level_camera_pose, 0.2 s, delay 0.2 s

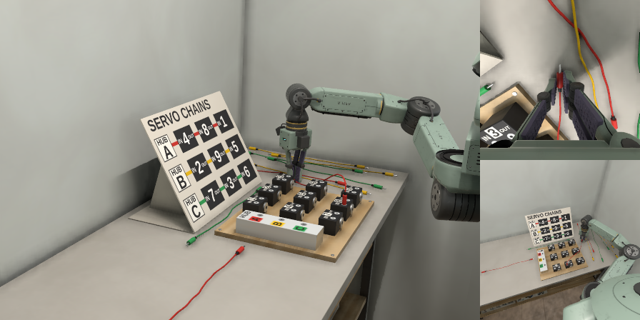R 182 584 1692, 0 100 0, 83 0 56, 10. Base. Camera 604, 1 30 95, 100 -3 0
R545646673500600500583500556010 B500500500

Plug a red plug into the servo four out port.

R547642671500600500579500561008
